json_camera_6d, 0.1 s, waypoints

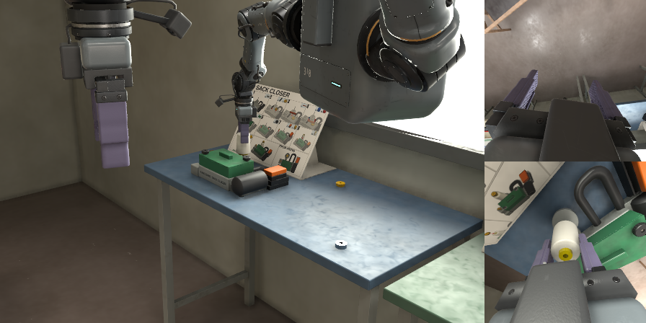R 4 -87 2046, -1 94 33, 14 33 -93, 47. L -153 -22 650, -1 94 33, -31 -32 90, 94. Base. Camera 1550, 1 -94 -33
{"right": {"position": [0.004, -0.087, 2.046], "rotation": [0.990, -0.041, 0.138, 0.144, 0.328, -0.934], "gripper": 0.047}, "left": {"position": [-0.153, -0.022, 0.650], "rotation": [-0.952, 0.098, -0.291, -0.307, -0.319, 0.897], "gripper": 0.094}, "base": [0.000, 0.000, 0.000]}

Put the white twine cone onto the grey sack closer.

{"right": {"position": [0.004, -0.051, 2.059], "rotation": [0.988, -0.044, 0.148, 0.154, 0.332, -0.931], "gripper": 0.037}, "left": {"position": [-0.153, -0.023, 0.650], "rotation": [-0.952, 0.098, -0.291, -0.307, -0.319, 0.897], "gripper": 0.094}, "base": [0.000, 0.000, -0.001]}
